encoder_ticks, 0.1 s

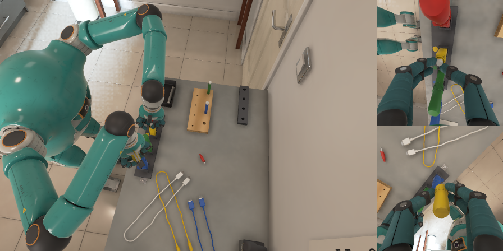R joints 123 76 -59 115 112 -105 -151, 437 -186 190, 0 0 -100, -73 -69 0, 17, tips 0 -17 146, 12 17 146, -12 17 146. L joints 139 42 -90 96 -61 82 80, 439 -23 113, -14 -2 -99, 99 0 -14, 8, tips 0 7 143, 12 -14 145, -12 -21 146. Torso joints 331. Base. Camera 639 -433 948, -6 46 -89, 99 15 2
3444,2908,1377,3359,3327,853,329,17,0,-17,146,12,17,146,-12,17,146,3635,2532,1029,3142,1358,2983,2955,8,0,7,143,12,-14,145,-12,-21,146,331,0,0,2048

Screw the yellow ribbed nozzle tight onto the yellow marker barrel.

3444,2908,1378,3359,3327,853,329,2,0,-3,140,12,8,143,-12,6,142,3637,2532,1030,3141,1360,2985,2955,10,0,9,143,12,-15,145,-12,-24,146,331,0,0,2048
